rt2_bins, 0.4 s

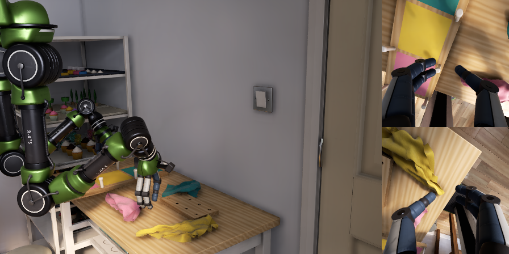R 338 -365 924, 0 0 -100, -84 -54 0, 38, tips 0 -28 145, 12 27 146, -12 27 147. L 434 130 917, 18 10 -98, 28 -96 -5, 36, tips 0 27 145, 12 -26 146, -12 -26 146. Base. Camera -204 -1303 1383, 59 78 -21, 80 -60 -3

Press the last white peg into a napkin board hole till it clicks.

0 128 128 128 128 128 128 178 128 128 128 128 128 128 128 128 128 91 145 101 137 121 113 181 128 128 128 128 128 128 128 128 128 128 128 128
